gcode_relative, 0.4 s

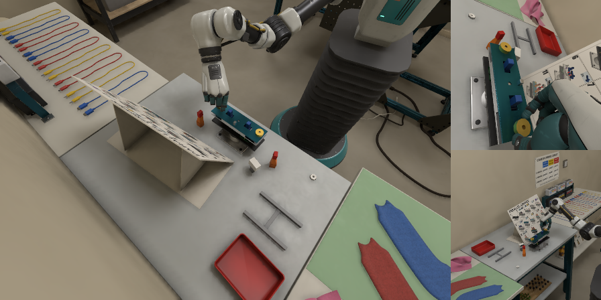R 618 -414 115, -1 0 -100, 78 62 -1, 13, tips 15 27 124, 15 66 125, 7 44 66, -10 40 59, -22 41 54. Base. Camera 1039 -203 630, -45 -20 -87, -44 90 2

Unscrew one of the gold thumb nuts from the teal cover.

G91 G1 X-1.4 Y-0.1 Z0.2 A0.0 B0.2 C-45.5 S14.3
M100 (thumb) -0.2 -1.5 -0.9
M100 (index) 0.0 -1.1 0.1
M100 (middle) 0.1 0.1 2.4
M100 (ring) 0.1 0.0 1.0
M100 (little) -0.7 -1.0 1.4
